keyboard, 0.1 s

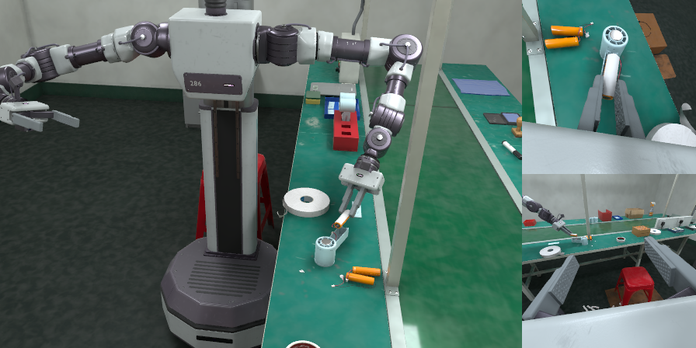R -505 491 1143, 88 7 -47, -44 -27 -86, 104. L 230 732 1102, -43 64 -64, -83 0 55, 18. Camera 1562, 0 48 88, 100 -1 0

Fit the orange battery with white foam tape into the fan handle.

L> x17
